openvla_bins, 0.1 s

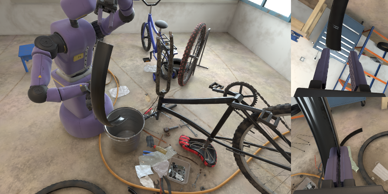R -215 86 719, 33 77 -55, -94 30 -15, 3. L -145 -267 581, -4 99 -14, 87 11 48, 28. Camera 1158, 3 -73 -68

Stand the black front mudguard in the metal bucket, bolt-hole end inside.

128 128 128 128 128 128 1 128 128 128 128 128 128 105
